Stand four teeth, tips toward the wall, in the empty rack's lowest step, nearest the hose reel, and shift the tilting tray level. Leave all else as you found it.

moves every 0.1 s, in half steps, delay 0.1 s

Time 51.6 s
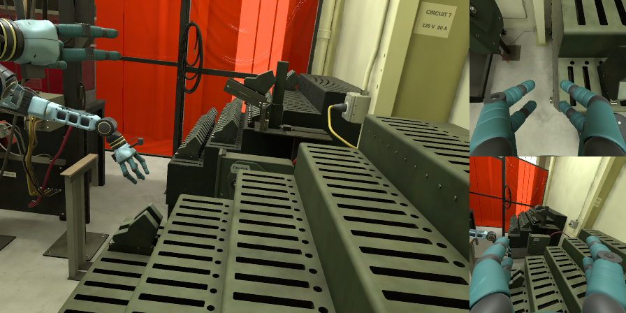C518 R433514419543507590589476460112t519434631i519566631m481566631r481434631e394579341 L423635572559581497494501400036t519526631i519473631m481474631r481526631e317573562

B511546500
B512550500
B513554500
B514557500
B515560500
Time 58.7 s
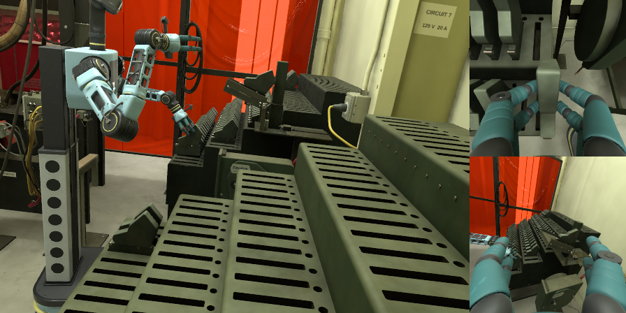C518 R451514612542507590589476460112t519434631i519566631m481566631r481434631e412579532 L452631737562578496494500400021t518519630i519482631m481482631r481519630e341580752

hold
hold
L492480494
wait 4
B500499500
B499495500
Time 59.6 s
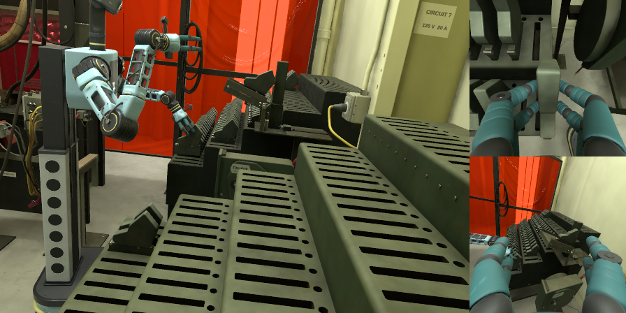C518 R451514612542507590589476460112t519434631i519566631m481566631r481434631e412579532 L451631737562578496494500400021t518519630i519482631m481482631r481519630e341580752

B497490500
B496483500
B495477500
L492480489 B494471500
Le507496503 B492466501
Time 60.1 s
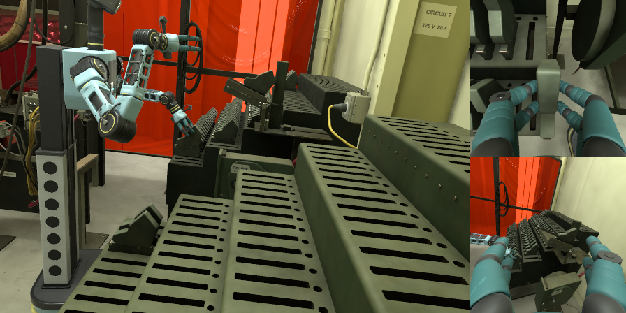C518 R450514604542507590589476460112t519434631i519566631m481566631r481434631e411579523 L451631729562578496494500400021t518519630i519482631m481482631r481519630e341580742

B491460501
B489455501
B488451500
B487446500
B487442500
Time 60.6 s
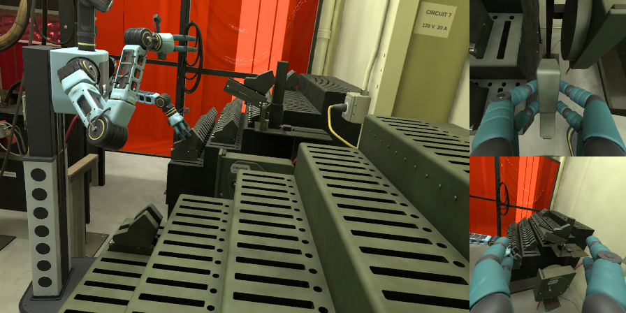C518 R448514582542507590589476460112t519434631i519566631m481566631r481434631e409579499 L449631707562578496494500400021t518519630i519482631m481482631r481519630e338580718

B486438501
B485435501
B484432501
B484429501
B484427501
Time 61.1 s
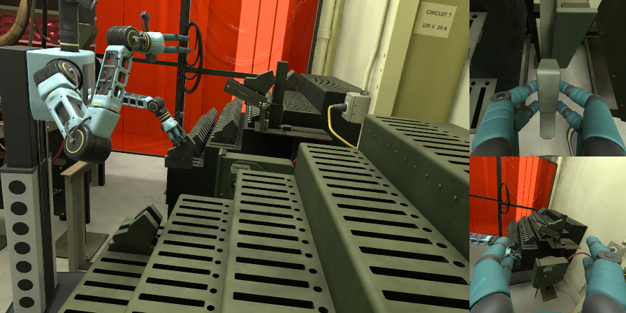C518 R446514548542507590589476461112t519434631i519566631m481566631r481434631e407579464 L446631673562578496494500400021t518519630i519482631m481482631r481519630e336580683

B483425501
B482425500
B482424500
B482424501
B483424501
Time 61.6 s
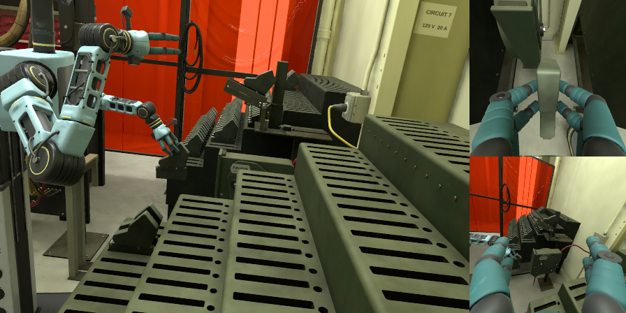C518 R443514509542507591589476461112t519434631i519566631m481566631r481434631e405579425 L443631633562578496494500400021t518519630i519482631m481482631r481519630e332580643

B483425501
B483426501
B483427501
B484430501
B485433501
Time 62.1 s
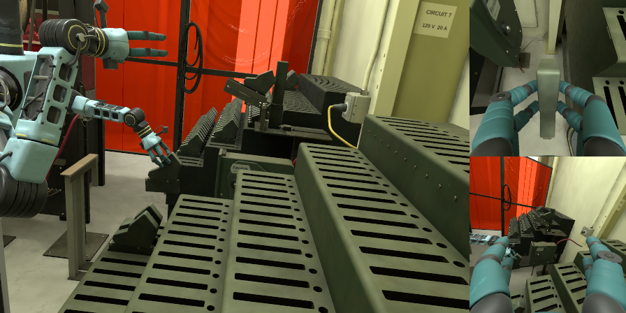C518 R441514470541507591589476461112t519434631i519566631m481566631r481434631e403579386 L440631595562578497495500400021t518519630i519482631m481482631r481519630e329580605

B485436501
B486439500
B487443500
B488447500
B488451501
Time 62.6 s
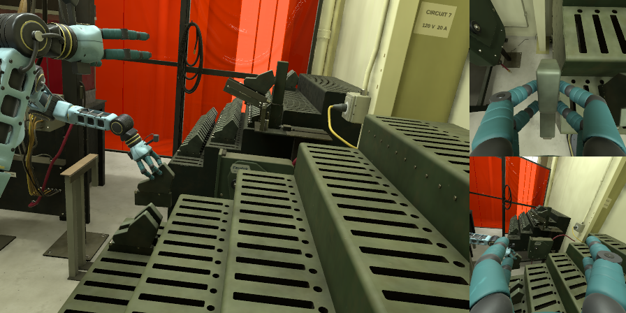C518 R439514438541507591589476461112t519434631i519566631m481566631r481434631e401579355 L438631563562578497495500400021t518519630i519482631m481482631r481519630e327580573

B490456501
B491462501
B493468500
B494473500
B495478500
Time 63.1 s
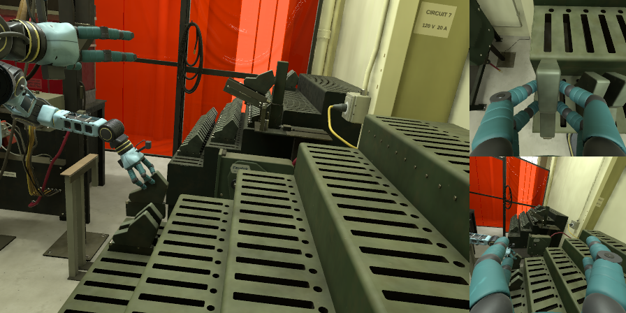C518 R437514417541507591589476462112t519434631i519566631m481566631r481434631e400579336 L436631542562578497495500400021t518519630i519482631m481482631r481519630e326580554

B496484500
B498491500
hold
hold
hold
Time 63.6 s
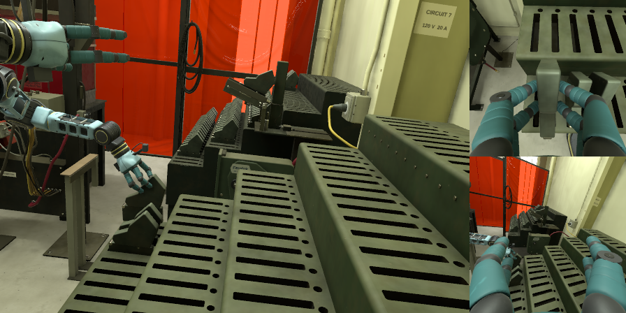C518 R437514411541507591589476462112t519434631i519566631m481566631r481434631e400579331 L436631536562578497495500400021t518519630i519482631m481482631r481519630e326580549

hold
hold
hold
hold
hold
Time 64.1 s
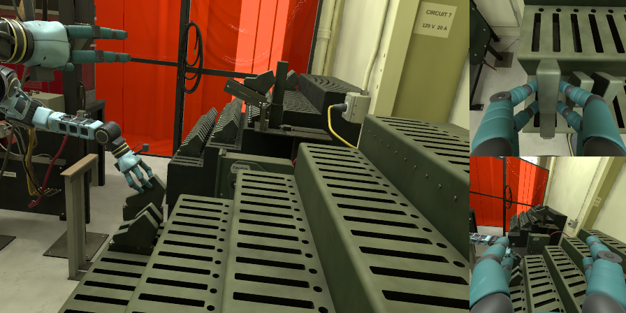C518 R437514411541507591589476462112t519434631i519566631m481566631r481434631e399579331 L436631536562578497495500400021t518519630i519482631m481482631r481519630e326580550

L491482496
L493478483502500501500
L493478468503500504500
L495482460
L496490462501498503500
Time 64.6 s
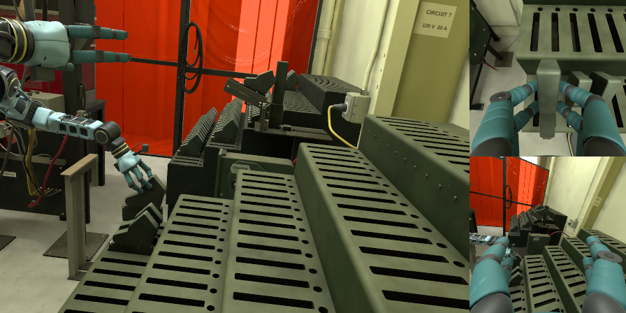C518 R437514412541507591589476462112t519434631i519566631m481566631r481434631e399579331 L436631534561579498495501400021t518519630i519482631m481482631r481519630e327582549

L494498475
L493498488
L491494496
hold
hold
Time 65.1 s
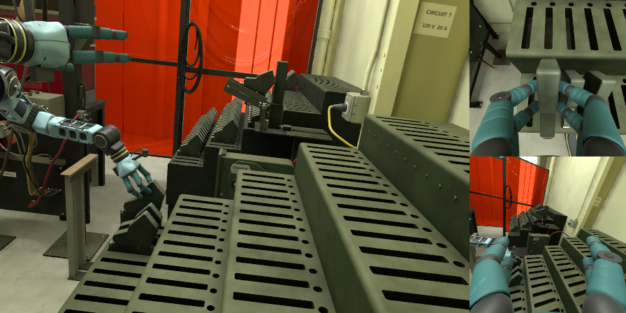C518 R437514412541508591589476462112t519434631i519566631m481566631r481434631e400579331 L436634530560580498496500400021t518519630i519482631m481482631r481519630e328584548

hold
hold
L495498497502502501500
L496514498
L494522499
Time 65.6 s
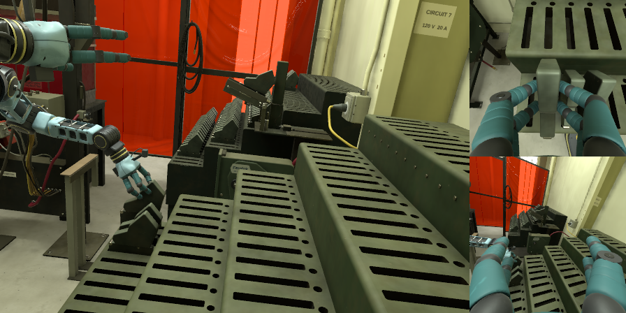C518 R437514411541507591589476462112t519434631i519566631m481566631r481434631e399579331 L436635530560580498496501400021t518519630i519482631m481482631r481519630e328585547

L493516497501500498500
L488506497
L485502495
L487500496
L490498497
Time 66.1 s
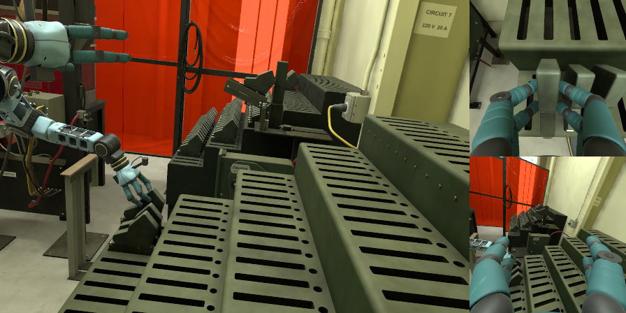C518 R437514411541507591589476462112t519434631i519566631m481566631r481434631e399579331 L436641531560580498495501400021t518519630i519482631m481482631r481519630e327587545

L493494497
hold
hold
hold
L494488495
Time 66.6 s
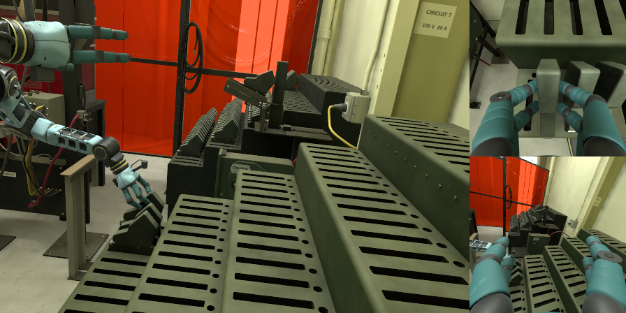C518 R437514411541507591589476462112t519434631i519566631m481566631r481434631e399579331 L436644531560580498495501400021t518519630i519482631m481482631r481519630e327588545

L498496495501500503500
L502504496
L502506496501500503500
L502504496501500503500
L502516496t500477490i500533481m500534481r500467482
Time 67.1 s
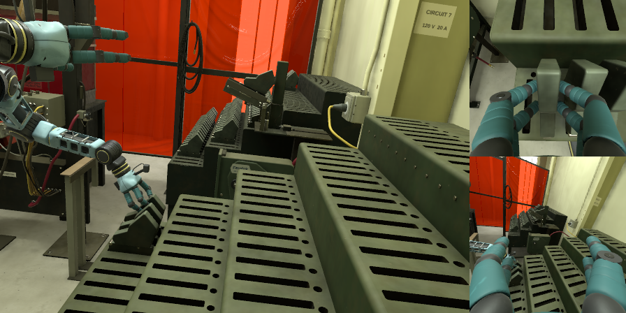C518 R437514411541507591589476462112t519434631i519566631m481566631r481434631e400579331 L438648531558581498495501400021t518519630i519482631m481482631r481519630e330590543

Lt500492498i500512496m500513496r500488496
Lt500501500i500499500m500499500r500501500
L495500497t500503500i500497500m500497500r500503500
L494498499t500505500i500496500m500496500r500504500
L485486499
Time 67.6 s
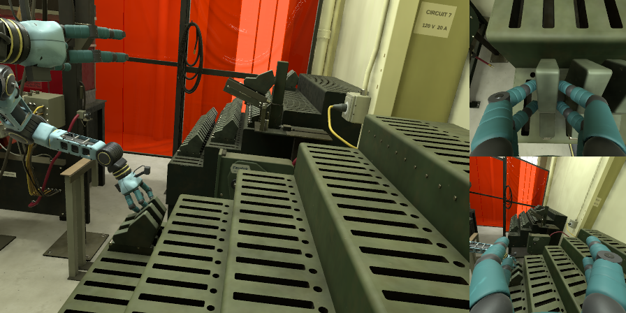C518 R437514411541507591589476462112t519434631i519566631m481566631r481434631e399579331 L438648531558581498495502400028t518522630i519478631m481478631r481522631e331591543

L474470499e482476518
L462450500t500501500i500498500m500498500r500502500e472460526
L457438506i500498499m500498499e466446533
L465432530i500498500m500498500e471436537
L478436558t500501501r500501501
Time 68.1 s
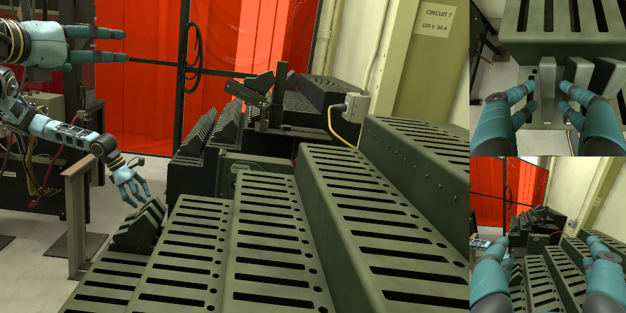C518 R437514411541507591589476462112t519434631i519566631m481566631r481434631e399579331 L431638532558581499495502400033t518525630i519475631m481475631r481525631e325582548

L485458591500502500500i500499500m500499500r500501500
L483484612498502499500
L481502622499502497500
L479506621
L482506607500500496500
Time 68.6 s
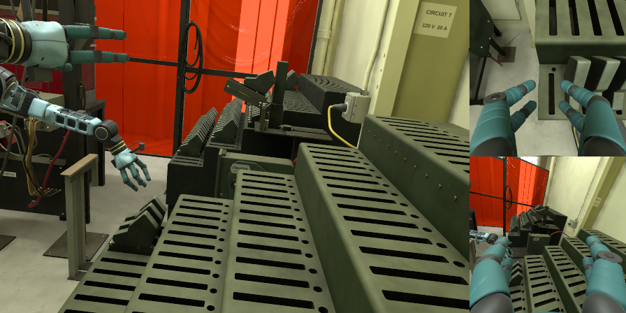C518 R437514411541507591589476462112t519434631i519566631m481566631r481434631e400579331 L428634554559581497494500400035t518526631i519474631m481474631r481526631e321572552

L484506588
L490504562
L492502543
L494500522e503494504
L496498509
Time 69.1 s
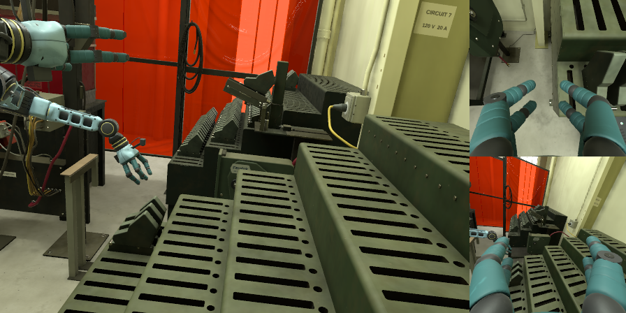C518 R437514411541507591589476462112t519434631i519566631m481566631r481434631e400579331 L425636568560580496494500400035t518526631i519474631m481474631r481526631e320572553

hold
hold
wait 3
L500500500
hold
hold
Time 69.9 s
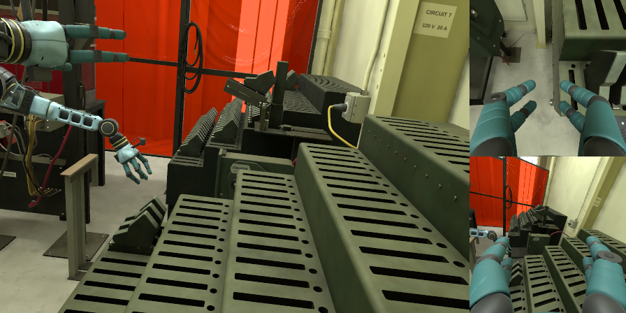C518 R437514411541507591589476462112t519434631i519566631m481566631r481434631e400579331 L425636569560580497494500400035t518526631i519474631m481474631r481526631e321571553

hold
L498498499
B501503500
B502507500
B503513500
B504518500
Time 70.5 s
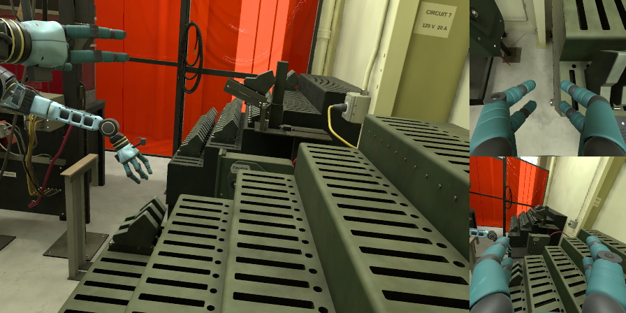C518 R437514412541507591589476462112t519434631i519566631m481566631r481434631e400579334 L426635570560580497494501400035t518526631i519474631m481474631r481526631e321571556

B506524500
B507529500
B508534500
B510538501
B511542501
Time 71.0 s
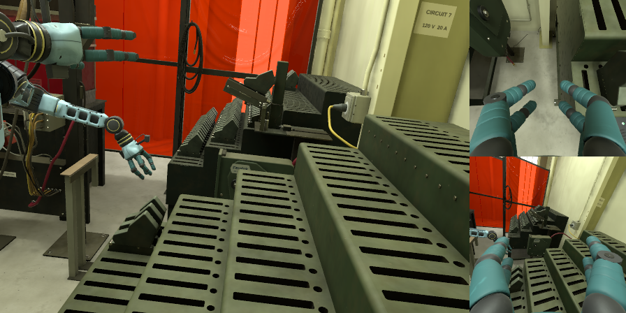C518 R438514427541507591589476462112t519434631i519566631m481566631r481434631e401579350 L427636585560580497494501400035t518526631i519474631m481474631r481526631e322571571

B512547500
B512551500
B514555500
B514559501
B515562501
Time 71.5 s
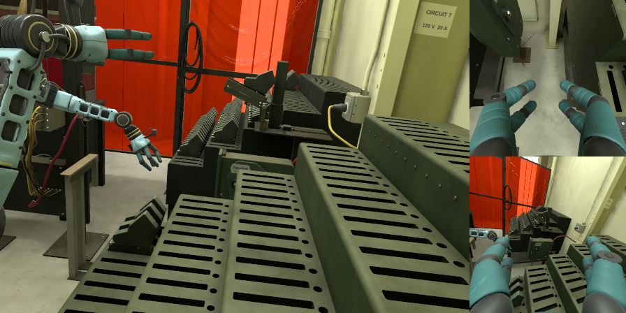C518 R440514456541507591589476462112t519434631i519566631m481566631r481434631e403579377 L429636614560580497494501400035t518526631i519474631m481474631r481526631e324571599

B516564501
B517566500
B517569500
B517570500
B518571501
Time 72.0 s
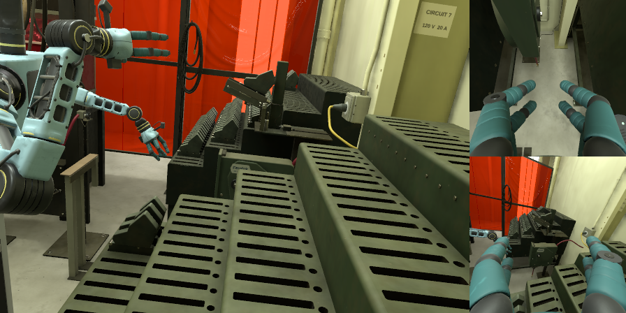C518 R443514488541507591589476462112t519434631i519566631m481566631r481434631e406579413 L431636646560580497494501400035t518526631i519474631m481474631r481526631e326571634

B518572501
B518573501
B518573500
B518572500
B518571500
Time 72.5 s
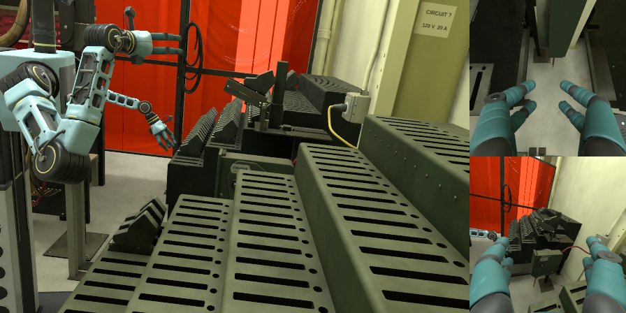C518 R446514527541507591589476462112t519434631i519566631m481566631r481434631e409579451 L434636685560580497495500400035t518526631i519474631m481474631r481526631e329571672

B517569501
B517567501
B516565501
B516563500
B515561500
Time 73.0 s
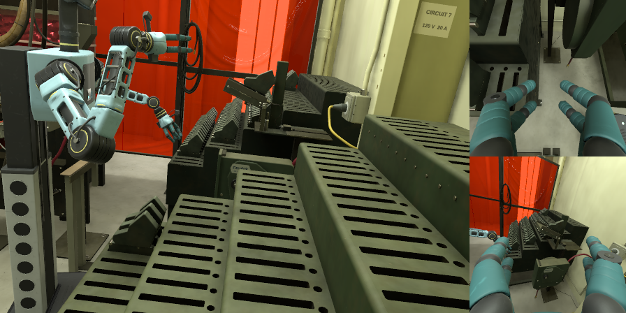C518 R448514563540507591590476462112t519434631i519566631m481566631r481434631e412579487 L436636721560580497495500400035t518526631i519474631m481474631r481526631e331571708

B514557500
B513553501
B512549501
B511546500
B510541500
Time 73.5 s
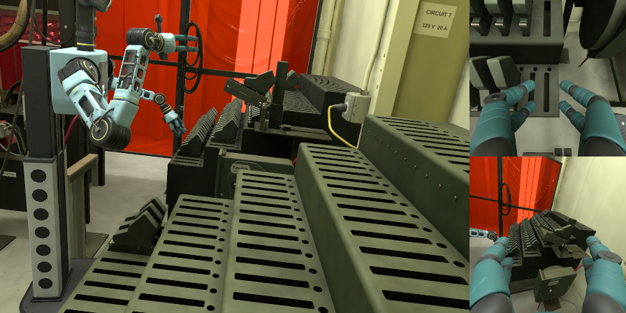C518 R450514592540507591590476462112t519434631i519566631m481566631r481434631e414579514 L438636750560580497495500400035t518526631i519474631m481474631r481526631e333571735

B509536500
B508531500
B507527500
B505521500
B504516500
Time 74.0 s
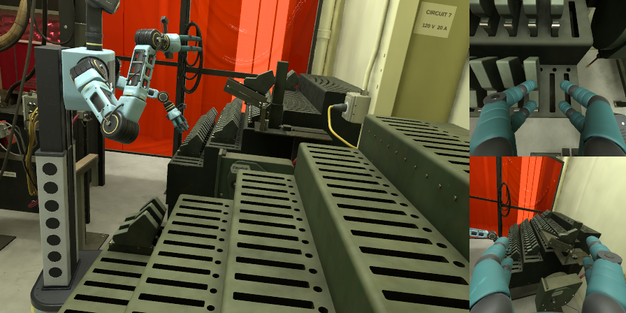C518 R452514610540507591590476462112t519434631i519566631m481566631r481434631e415579530 L439636767560580497495500400035t518526631i519474631m481474631r481526631e334571751

B503510500
hold
hold
hold
hold
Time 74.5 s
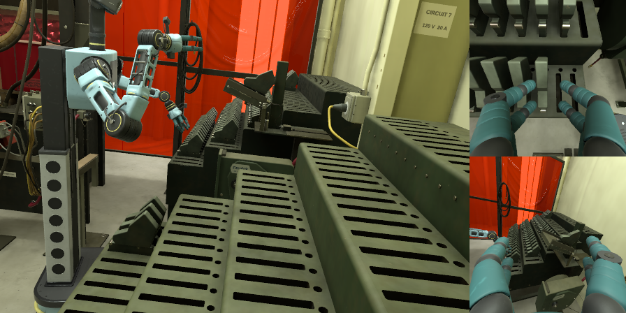C518 R452514613540507591590476462112t519434631i519566631m481566631r481434631e415579533 L439636770560580497495501400035t518526631i519474631m481474631r481526631e334571754

hold
hold
hold
hold
hold
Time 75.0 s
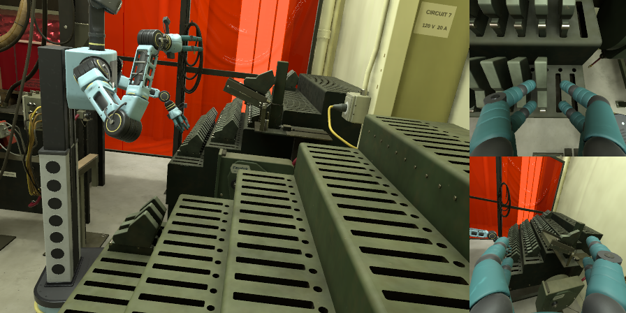C518 R452514613540507591590476462112t519434631i519566631m481566631r481434631e416579533 L439636771560580497495500400035t518526631i519474631m481474631r481526631e334571754

L504508502
L513522506
L523540513
L530552517
L533556514500498500500
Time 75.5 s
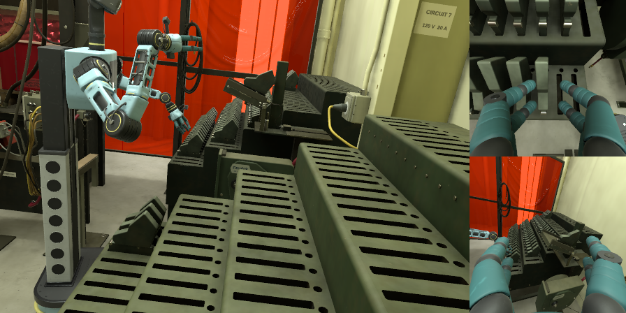C518 R452514613540507591590476462112t519434631i519566631m481566631r481434631e416579533 L442640772560580497495500400035t518526631i519474631m481474631r481526631e339573754

L533552509
L534548503
L531542500
L526534497
L518524495t500494500i500505500m500505500r500496500
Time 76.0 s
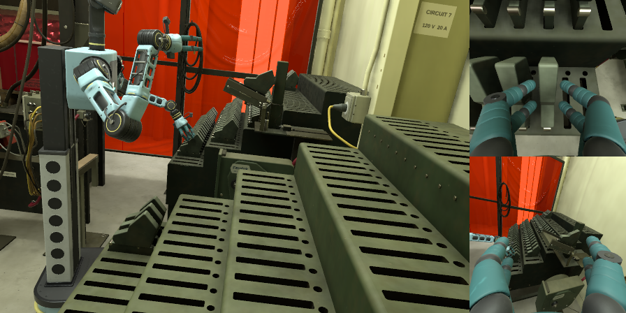C518 R452514613540507591590476462112t519434631i519566631m481566631r481434631e416579533 L449651774560580497496500400035t518526631i519474631m481474631r481526631e349583750

L508514497
L504506497t500494499r500496500
Lt500494499i500505500m500505500r500496500
Lt500499500i500499500m500499500r500496500
Lm500499500r500496500
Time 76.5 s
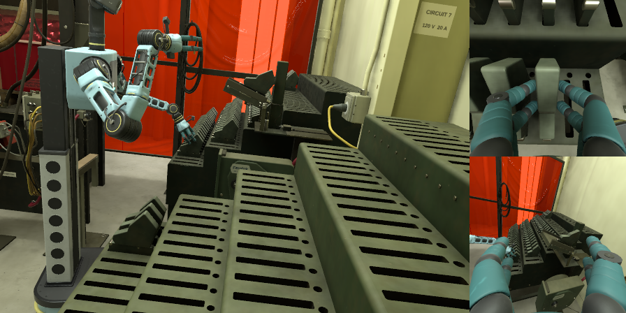C518 R452514613540507591590476462112t519434631i519566631m481566631r481434631e416579533 L451654774560580498496500400026t518520631i519478631m481478631r481520631e350585749

Li500501500m500501500r500501500
Lt500488495i500520493m500520493r500484494
Lt500477489i500535482m500536482r500468483
L498488499t500469483i500544472m500544471r500458472
L499478497i500542473m500543472r500459473
L498472499
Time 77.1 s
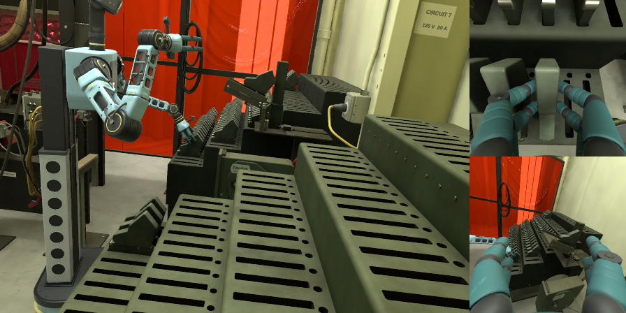C518 R452514613540507591590476462112t519434631i519566631m481566631r481434631e416579533 L451654774559580498496500400021t518518630i519480631m481480631r481518630e350585749

L498464499t501471485
L496450498t501471484i500542472
L497434496
L495420493
L491398491
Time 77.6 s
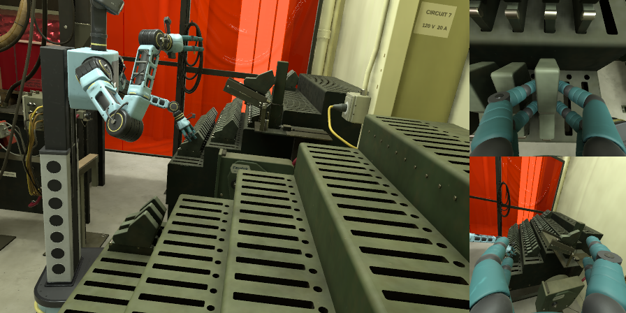C518 R452514614540507591590476462112t519434631i519566631m481566631r481434631e415579533 L452648774559580498496500400021t518518630i519480631m481480631r481518630e348581752

L491394478
L493398459500500496500
L496422422
L498442394498502495500
L499456377498502495500
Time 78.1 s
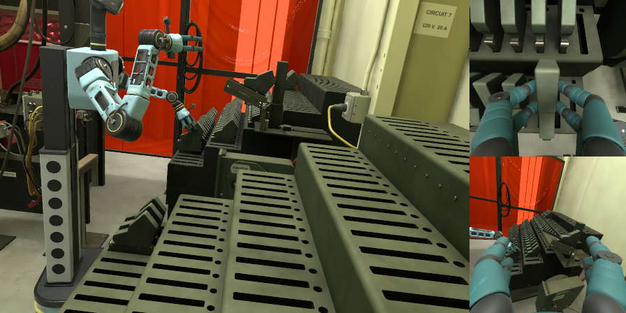C518 R452514614540507591590476462112t519434631i519566631m481566631r481434631e415579533 L451634764561579498496500400021t518518630i519480631m481480631r481518630e343572755

L499466377498500495500
L501472394500500496500
L498474412500500496500
L496478436
L495478455500500496500
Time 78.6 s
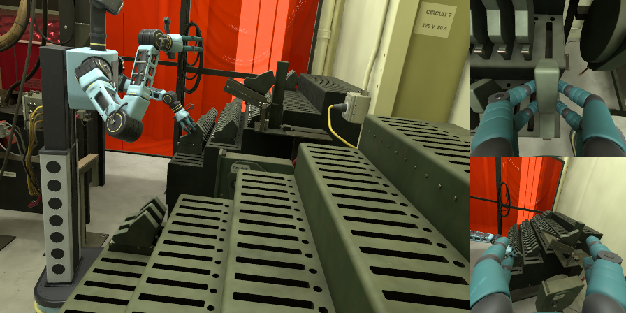C518 R452514613540507591590476462112t519434631i519566631m481566631r481434631e415579533 L453631742563578497496500400021t518517630i519480631m481481631r481518630e342577753

L493480472
hold
hold
L493482497
hold
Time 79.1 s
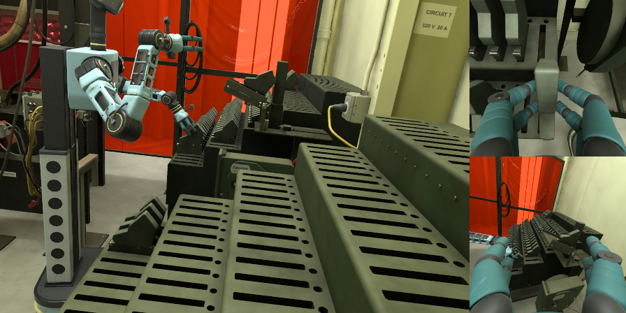C518 R452514613540507591590476462112t519434631i519566631m481566631r481434631e415579533 L453631740564577497496500400021t518517630i519480631m481481631r481518630e342578752

hold
B499497500
B498492500
B496485500
B494479500
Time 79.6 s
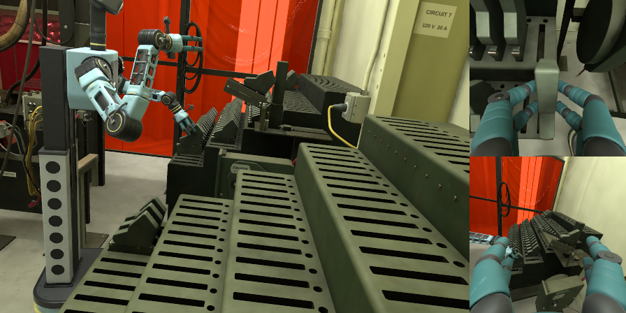C518 R452514610540508591590476463112t519434631i519566631m481566631r481434631e415579530 L453631737563577497496500400021t518517630i519480631m481480631r481518630e342578749

B492473500
B491467500
B489461499
B488456499
B486451500
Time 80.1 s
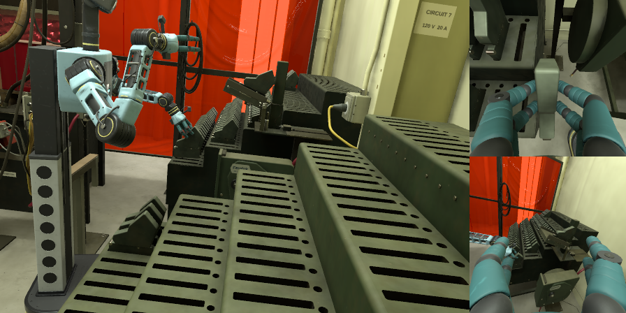C518 R450514592540508591590476462112t519434631i519566631m481566631r481434631e413579511 L451631719563577497496500400021t518517630i519480631m481480631r481518630e340578731

B485446500
B484442500
B483438499
B482435500
L494482495 B481432500
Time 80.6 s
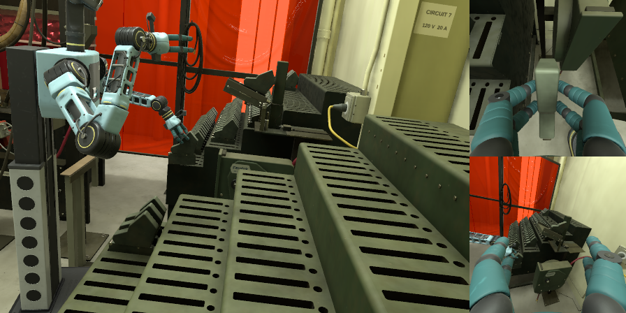C518 R447514561540507591590476462112t519434631i519566631m481566631r481434631e410579480 L448631687563577497496500400021t518517630i519480631m481481631r481518630e337578700

B480429500
B480427499
B480426499
B479426499
B479425500
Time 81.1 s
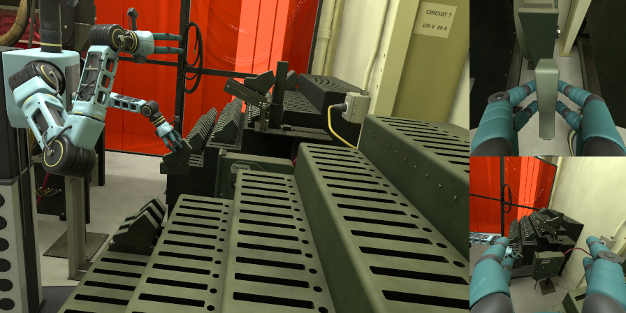C518 R443514522541507591589476462112t519434631i519566631m481566631r481434631e406579442 L445631648563577497496500400021t518517630i519480631m481481631r481518630e334579661

B479425500
B479426500
B479427499
B480429499
B481431500
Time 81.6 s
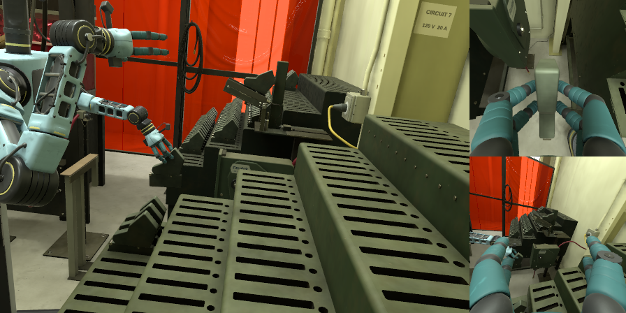C518 R439514483541507591589476462112t519434631i519566631m481566631r481434631e402579402 L441631609564577497496500400021t518517630i519480631m481481631r481518630e330579622

B482435500
B483438500
B484442499
B485445500
B486450500
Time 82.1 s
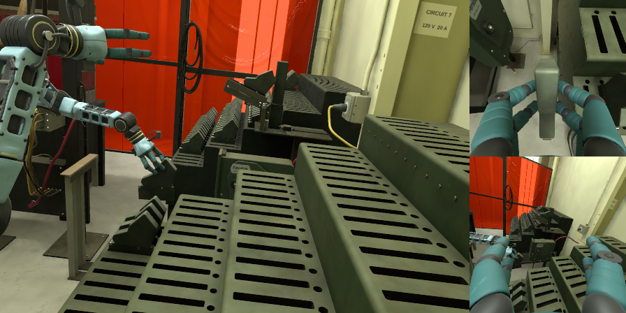C518 R436514450541507591589476462112t519434631i519566631m481566631r481434631e399579370 L438631577563577497496500400021t518517630i519480631m481481631r481518630e327579590

B488455500
B489461499
B491466500
B492472500
B494478500
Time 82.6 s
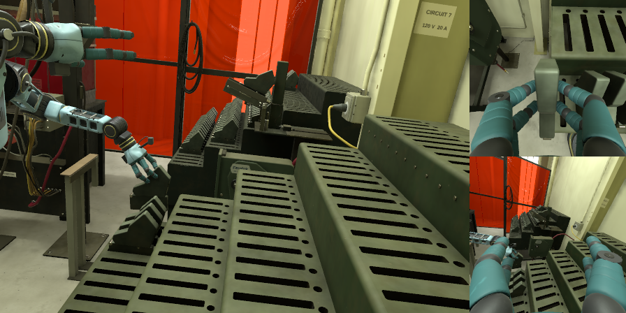C518 R434514430541507591589476462112t519434631i519566631m481566631r481434631e397579350 L436631556563577497496500400021t518517630i519480631m481481631r481518630e325579569

B495485500
B497491500
hold
hold
hold
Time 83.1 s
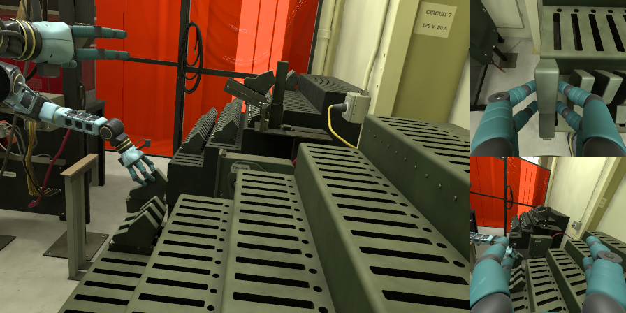C518 R433514425541507591589476462112t519434631i519566631m481566631r481434631e396579345 L435631552563577497496500400021t518517630i519480631m481481631r481518630e324579565

hold
hold
hold
hold
hold
